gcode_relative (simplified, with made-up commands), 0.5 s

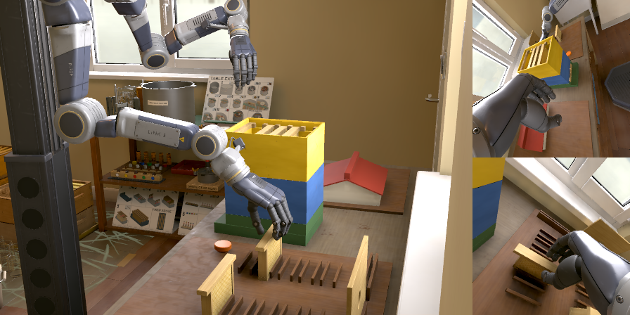R 517 -254 104, 7 5 -100, 97 -25 5, 28, tips 15 26 125, 21 69 125, 4 69 126, -13 69 122, -28 71 109. L 401 314 349, 0 -1 -100, -23 97 -1, 33, tips 15 -23 125, 21 -71 125, 4 -71 125, -12 -71 121, -27 -73 109. Base. Camera 557 -1384 605, -9 95 -28, 100 9 -2

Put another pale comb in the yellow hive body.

T1 G91 G1 X-1.0 Y0.0 Z-6.0 A0.0 B0.0 C0.0 S21.7
T1 M100 (thumb) -0.1 6.2 0.0
T1 M100 (index) 0.0 -5.0 0.0
T1 M100 (middle) 0.0 -6.0 0.0
T1 M100 (ring) 0.0 -5.0 0.0
T1 M100 (little) -0.8 -5.7 0.0
T2 G91 G1 X0.0 Y0.0 Z0.0 A0.0 B0.0 C0.0 S32.6
